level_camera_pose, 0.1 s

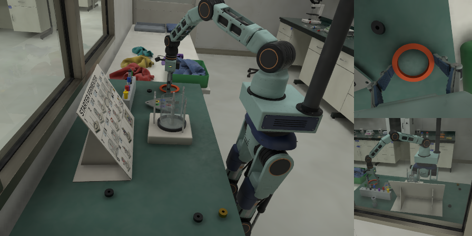R 1 631 1439, 0 100 0, 4 0 100, 118. Base. Camera 642, 4 50 87, 100 -8 0
R500658610500600500504500600118 B500500500

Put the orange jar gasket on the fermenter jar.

R500657610500600500504500600105
